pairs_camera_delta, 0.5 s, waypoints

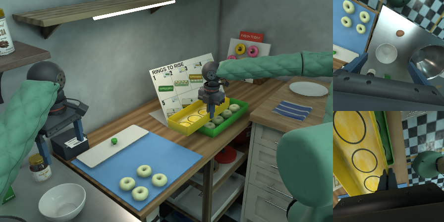R 199 19 1283, 4 88 48, 75 29 -60, 3. L -287 104 797, 4 88 48, -48 44 -76, 110. Base. Camera 759, -4 -88 -48

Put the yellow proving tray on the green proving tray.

R: position x=+100 y=-36 z=+78 rotation rx=+0.3 ry=+0.1 rz=-0.1 grip=-3 | L: position x=+0 y=+0 z=+0 | base forward=+0 left=+0 turn_left=+0.0
